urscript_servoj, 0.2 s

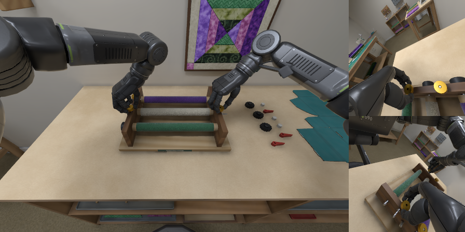R joints 103 40 -81 75 125 -90 -69, 524 -175 137, 0 0 -100, -30 95 0, 20, tips 14 30 124, 24 63 125, 6 66 125, -10 43 56, -22 42 51. L joints 127 11 -124 72 115 -111 161, 527 165 138, 0 1 -100, 41 -91 -1, 20, tips 16 -29 124, 24 -64 125, 5 -63 125, -10 -42 56, -22 -42 51. Torso joints 195. Base. Head 0 36. Camera 154 -1 461, 71 0 -70, 0 -100 0
servoj([1.7937, 0.7049, -1.4193, 1.3043, 2.1857, -1.5656, -1.2111]) # right
rq_move(203) # right
set_thumb([0.014, 0.030, 0.124]) # right
set_index([0.024, 0.063, 0.125]) # right
set_middle([0.006, 0.066, 0.125]) # right
set_ring([-0.010, 0.043, 0.056]) # right
set_little([-0.022, 0.042, 0.051]) # right
servoj([2.2221, 0.1958, -2.1613, 1.2556, 1.9991, -1.9453, 2.8049]) # left
rq_move(203) # left
set_thumb([0.016, -0.029, 0.124]) # left
set_index([0.024, -0.064, 0.125]) # left
set_middle([0.005, -0.063, 0.125]) # left
set_ring([-0.010, -0.042, 0.056]) # left
set_little([-0.022, -0.042, 0.051]) # left
set_torso([0.195])
set_base([0.000, 0.000, 0.0000])
set_head([-0.0013, 0.6343])

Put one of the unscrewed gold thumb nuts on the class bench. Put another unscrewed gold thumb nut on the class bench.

servoj([1.7964, 0.7031, -1.4189, 1.2981, 2.1857, -1.5677, -1.2099]) # right
rq_move(242) # right
set_thumb([0.017, 0.056, 0.114]) # right
set_index([0.022, 0.050, 0.121]) # right
set_middle([0.006, 0.052, 0.120]) # right
servoj([2.2239, 0.1962, -2.1593, 1.2546, 1.9978, -1.9466, 2.7996]) # left
rq_move(242) # left
set_thumb([0.018, -0.055, 0.114]) # left
set_index([0.021, -0.049, 0.119]) # left
set_middle([0.006, -0.050, 0.119]) # left
set_ring([-0.010, -0.043, 0.056]) # left
set_little([-0.021, -0.041, 0.052]) # left
set_base([0.000, 0.000, 0.0005])
